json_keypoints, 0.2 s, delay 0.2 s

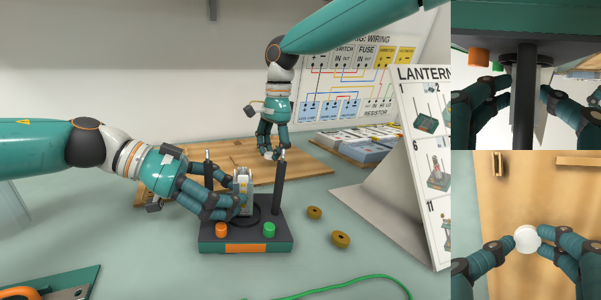R 585 -264 874, 0 0 -100, 100 8 0, 22, tips 0 -20 143, 12 20 146, -12 19 146. L 425 -106 890, -26 -89 -38, 96 -28 0, 25, tips 0 21 145, 12 -22 146, -12 -21 146. Base. Head -16 24. Camera 197 -25 1077, 88 -25 -41, -27 -96 0
{"right": {"points": [585.4, -263.5, 993.9, 564.0, -265.5, 873.9, 606.2, -262.0, 873.8], "thumb": [0.0, -19.9, 143.4], "index": [11.5, 19.8, 145.6], "middle": [-11.5, 19.4, 145.6]}, "left": {"points": [456.1, 0.8, 936.3, 446.9, -111.8, 890.1, 403.6, -99.3, 890.2], "thumb": [0.0, 21.0, 145.5], "index": [11.5, -21.7, 146.2], "middle": [-11.5, -20.5, 146.5]}, "base": [0.0, 0.0, 0.000], "head": [-0.278, 0.419]}

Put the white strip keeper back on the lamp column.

{"right": {"points": [537.8, -222.8, 1044.1, 524.0, -224.2, 924.2, 551.3, -221.9, 924.1], "thumb": [0.0, -3.6, 137.1], "index": [11.5, 6.0, 141.2], "middle": [-11.5, 6.1, 141.2]}, "left": {"points": [456.1, 1.0, 936.7, 439.8, -109.7, 890.5, 410.5, -101.1, 890.6], "thumb": [0.0, 8.0, 141.1], "index": [11.5, -10.9, 142.7], "middle": [-11.5, -10.0, 142.8]}, "head": [-0.277, 0.418]}
